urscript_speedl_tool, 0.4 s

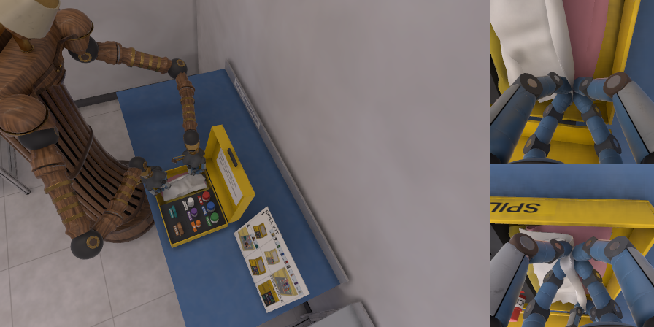R -282 1520 693, 29 95 7, 34 -17 93, 9, tips 0 -15 176, 11 2 173, 1 13 174, -14 1 175. L -114 1515 800, 6 99 -13, -93 10 36, 6, tips 0 14 178, 13 0 177, 2 -11 176, -11 3 175. Base. Camera 2392, 10 86 49, 99 -11 0

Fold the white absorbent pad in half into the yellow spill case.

speedl(in_tool([0.001, 0.001, 0.000, 0.00, 0.00, 0.00]), a=5) # right
rq_move(255) # right
set_thumb([0.000, 0.000, 0.000]) # right
set_index([0.000, 0.000, 0.000]) # right
set_middle([0.000, 0.000, 0.000]) # right
set_ring([0.000, 0.000, 0.000]) # right
speedl(in_tool([0.001, 0.004, 0.001, 0.00, 0.00, 0.00]), a=5) # left
rq_move(255) # left
set_thumb([0.000, 0.000, 0.000]) # left
set_index([0.004, 0.000, 0.002]) # left
set_middle([0.002, -0.005, 0.001]) # left
set_ring([-0.005, 0.000, 0.002]) # left
set_base([0.000, 0.000, 0.000])
